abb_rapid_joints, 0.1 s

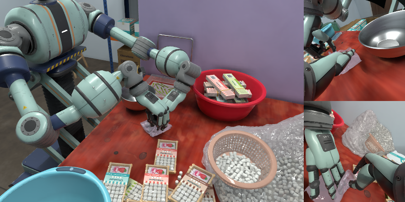R joints 55 31 -50 107 30 -97 58, 589 -150 56, 0 0 -100, 99 -14 0, 12, tips 15 28 125, 15 68 125, 6 43 74, -10 40 66. L joints 68 1 -55 47 83 -91 -74, 585 -34 -3, -2 8 -100, 40 91 6, 29, tips 55 -104 75, 26 -144 97, 4 -153 102, -18 -145 97. Torso joints 227. Camera 816 -736 575, -32 77 -55, 92 39 0
T_ROB_R: MoveAbsJ [54.7,31.5,-50.5,107.5,30.3,-97.1,58.2], vmax, fine, tool0;
T_ROB_R: g_MoveTo 12.1;
T_ROB_R: Set_thumb [15.2,28.4,124.5];
T_ROB_R: Set_index [15.2,67.7,125.3];
T_ROB_R: Set_middle [6.4,43.4,74.3];
T_ROB_R: Set_ring [-9.9,40.2,66.0];
T_ROB_L: MoveAbsJ [68.0,0.7,-55.1,46.8,83.0,-91.2,-74.0], vmax, fine, tool0;
T_ROB_L: g_MoveTo 29.5;
T_ROB_L: Set_thumb [55.2,-104.0,74.6];
T_ROB_L: Set_index [26.5,-143.7,97.0];
T_ROB_L: Set_middle [4.1,-153.3,101.9];
T_ROB_L: Set_ring [-17.6,-144.7,97.1];
Set_torso [227.2];

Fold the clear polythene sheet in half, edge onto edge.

T_ROB_R: MoveAbsJ [54.7,31.5,-50.5,107.3,30.3,-97.1,58.1], vmax, fine, tool0;
T_ROB_R: g_MoveTo 6.1;
T_ROB_R: Set_thumb [15.1,32.1,124.5];
T_ROB_R: Set_index [15.2,62.7,125.3];
T_ROB_R: Set_middle [5.5,43.5,74.5];
T_ROB_R: Set_ring [-9.9,40.2,65.4];
T_ROB_L: MoveAbsJ [68.1,0.4,-55.7,46.4,82.2,-91.1,-73.7], vmax, fine, tool0;
T_ROB_L: g_MoveTo 26.1;
T_ROB_L: Set_thumb [55.8,-103.4,74.6];
T_ROB_L: Set_index [26.4,-144.0,97.2];
T_ROB_L: Set_middle [2.4,-146.4,109.0];
T_ROB_L: Set_ring [-17.5,-144.1,97.8];
